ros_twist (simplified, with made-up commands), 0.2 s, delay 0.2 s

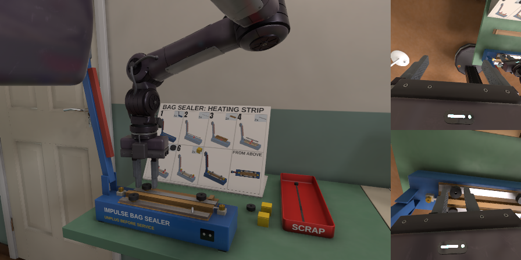R 392 -26 90, 0 0 -100, 19 -98 0, 32. L 494 289 401, 0 0 -100, 0 -100 0, 110. Base. Camera -130 -349 341, 92 33 -18, 34 -94 0

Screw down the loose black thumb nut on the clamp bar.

right_twist: {linear: {x: -0.002, y: 0.003, z: 0.007}, angular: {x: 0.00, y: 0.00, z: 1.54}}
right_gripper: {position: 0.035}
left_twist: {linear: {x: 0.000, y: 0.000, z: 0.000}, angular: {x: 0.00, y: 0.00, z: 0.00}}
left_gripper: {position: 0.110}
cmd_vel: {linear: {x: 0.000, y: 0.000}, angular: {z: 0.00}}
